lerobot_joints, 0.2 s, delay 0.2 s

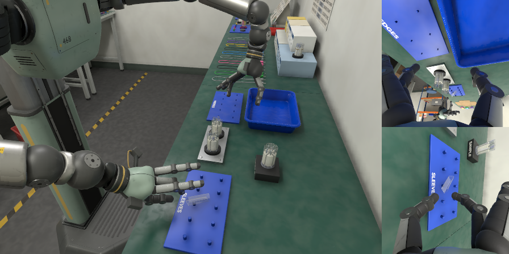R joints 67 84 -103 122 -9 -12 90, 509 -286 70, 62 42 -66, 69 12 72, 25, tips 0 -22 145, 23 103 129, 0 20 146, -23 101 131. L joints 95 24 -115 53 -70 39 -81, 643 201 106, -15 -34 -93, 92 -39 0, 105, tips 0 62 145, 23 -102 129, 0 -61 147, -23 -102 129. Torso joints 738. Base. Camera 664 -664 568, -21 79 -58, 97 24 -3
{"right_j1.pos": 66.6, "right_j2.pos": 83.8, "right_j3.pos": -103.4, "right_j4.pos": 121.9, "right_j5.pos": -8.6, "right_j6.pos": -12.4, "right_j7.pos": 89.9, "right_grip.pos": 20, "right_thumb_x.pos": 0.0, "right_thumb_y.pos": -22.5, "right_thumb_z.pos": 144.7, "right_index_x.pos": 23.0, "right_index_y.pos": 102.8, "right_index_z.pos": 128.9, "right_middle_x.pos": 0.0, "right_middle_y.pos": 20.4, "right_middle_z.pos": 146.3, "right_ring_x.pos": -23.0, "right_ring_y.pos": 100.9, "right_ring_z.pos": 130.7, "left_j1.pos": 94.6, "left_j2.pos": 24.4, "left_j3.pos": -115.3, "left_j4.pos": 53.1, "left_j5.pos": -69.8, "left_j6.pos": 38.8, "left_j7.pos": -80.7, "left_grip.pos": 83, "left_thumb_x.pos": 0.0, "left_thumb_y.pos": 62.4, "left_thumb_z.pos": 145.1, "left_index_x.pos": 23.0, "left_index_y.pos": -102.4, "left_index_z.pos": 129.3, "left_middle_x.pos": 0.0, "left_middle_y.pos": -60.5, "left_middle_z.pos": 147.0, "left_ring_x.pos": -23.0, "left_ring_y.pos": -102.4, "left_ring_z.pos": 129.2, "t1.pos": 738.2, "forward.pos": 0.0, "left.pos": 0.0, "turn_left.pos": 0.0}

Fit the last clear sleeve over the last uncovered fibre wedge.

{"right_j1.pos": 60.4, "right_j2.pos": 83.5, "right_j3.pos": -105.5, "right_j4.pos": 119.7, "right_j5.pos": 6.0, "right_j6.pos": -9.2, "right_j7.pos": 98.8, "right_grip.pos": 20, "right_thumb_x.pos": 0.0, "right_thumb_y.pos": -22.4, "right_thumb_z.pos": 144.8, "right_index_x.pos": 23.0, "right_index_y.pos": 103.2, "right_index_z.pos": 129.2, "right_middle_x.pos": 0.0, "right_middle_y.pos": 20.4, "right_middle_z.pos": 146.2, "right_ring_x.pos": -23.0, "right_ring_y.pos": 103.2, "right_ring_z.pos": 128.5, "left_j1.pos": 94.6, "left_j2.pos": 24.4, "left_j3.pos": -115.3, "left_j4.pos": 53.0, "left_j5.pos": -69.8, "left_j6.pos": 38.9, "left_j7.pos": -80.7, "left_grip.pos": 84, "left_thumb_x.pos": 0.0, "left_thumb_y.pos": 62.8, "left_thumb_z.pos": 145.0, "left_index_x.pos": 23.0, "left_index_y.pos": -102.3, "left_index_z.pos": 129.4, "left_middle_x.pos": 0.0, "left_middle_y.pos": -61.3, "left_middle_z.pos": 146.9, "left_ring_x.pos": -23.0, "left_ring_y.pos": -102.3, "left_ring_z.pos": 129.3, "t1.pos": 738.2, "forward.pos": -0.1, "left.pos": 0.2, "turn_left.pos": 0.0}
